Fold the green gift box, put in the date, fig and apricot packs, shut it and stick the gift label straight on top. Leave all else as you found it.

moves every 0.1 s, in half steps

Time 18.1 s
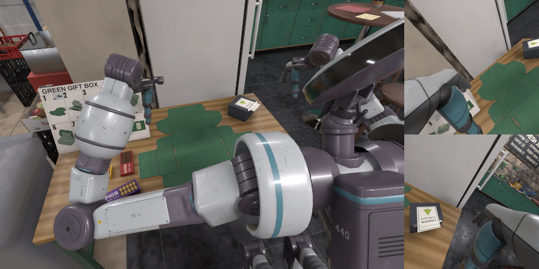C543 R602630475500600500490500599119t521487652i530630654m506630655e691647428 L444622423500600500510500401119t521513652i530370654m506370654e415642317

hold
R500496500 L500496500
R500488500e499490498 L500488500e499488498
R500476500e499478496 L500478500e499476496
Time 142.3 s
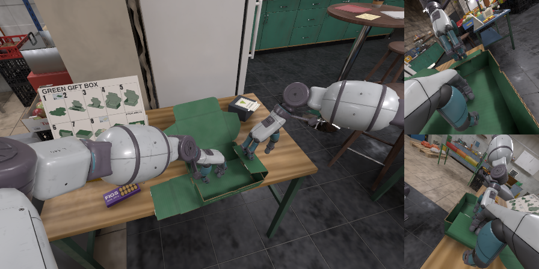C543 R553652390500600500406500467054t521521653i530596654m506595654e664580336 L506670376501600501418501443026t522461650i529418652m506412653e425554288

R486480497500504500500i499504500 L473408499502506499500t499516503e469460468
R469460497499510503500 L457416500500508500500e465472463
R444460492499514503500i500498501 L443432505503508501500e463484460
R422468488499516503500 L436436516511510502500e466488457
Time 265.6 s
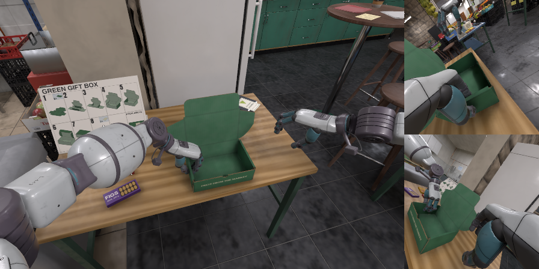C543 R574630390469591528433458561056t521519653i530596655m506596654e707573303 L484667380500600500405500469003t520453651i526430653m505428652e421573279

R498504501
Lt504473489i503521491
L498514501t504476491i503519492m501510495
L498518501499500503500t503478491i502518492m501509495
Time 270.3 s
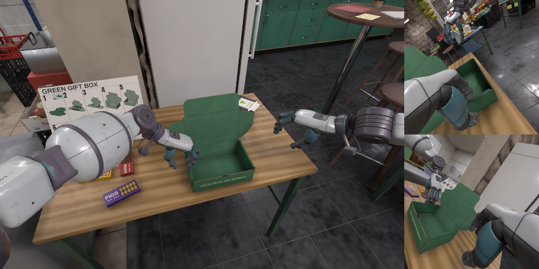C543 R574631390469591528433458561056t521519653i530596655m506596654e707573302 L478654378500600500404500473034t521469653i530414654m505416654e417566275

L499526498500502500500
L499528498i500500501m500498501
L497510499
L492490498e493484497
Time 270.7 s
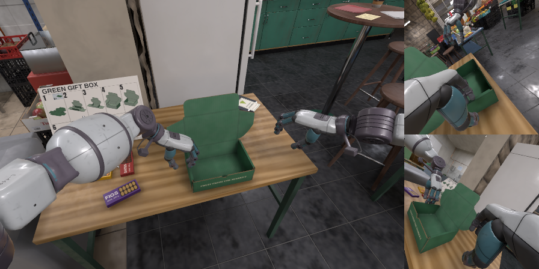C543 R574631389469591528433458561056t521519653i530596655m506596654e707573302 L478654378501600500404501473033t521469653i530415655m505416654e417568275

L473472496499498503500i500498501m501496501e485474488
L455456494499496503500e477470477
L447452490501494502500m501500500e477474472
L455464487500496500500i500501500m500501500e479480476
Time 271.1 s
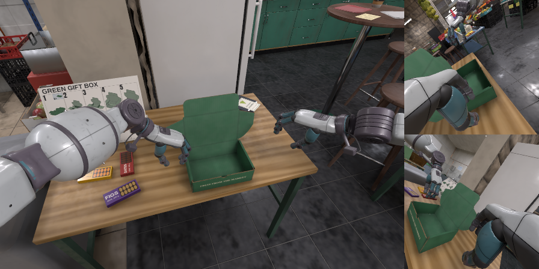C543 R574630390469591528433458561056t521519653i530596655m506596654e707573302 L469646377500600501404500470035t521469653i530414655m507413655e413563271

L471476496e488486486
Lm499501500
hold
hold
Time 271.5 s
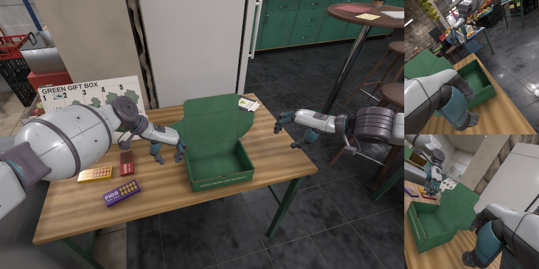C543 R574631390469591528433458561056t521519653i530596655m506596654e707573302 L467644377500600500405500470034t521469653i530415655m506414655e411561269

L472508502t501502501i500498500m500499500
L442514508t501505501i500495500m500495500
L415520514500498500500t500508500i500492499m500492500
L406522518t500510500i500490500m500490500e505512504
